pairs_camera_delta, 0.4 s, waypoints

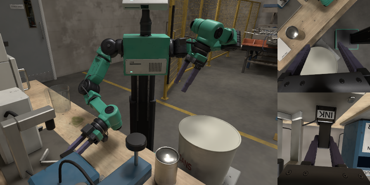R -256 234 634, -63 62 -47, 74 28 -61, 28. L 170 -32 722, -42 85 33, -13 -41 90, 80. Camera 564, 0 -91 -42

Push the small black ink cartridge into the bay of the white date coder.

R: position x=-1 y=+0 z=-1 grip=+28 | L: position x=+0 y=+0 z=+0
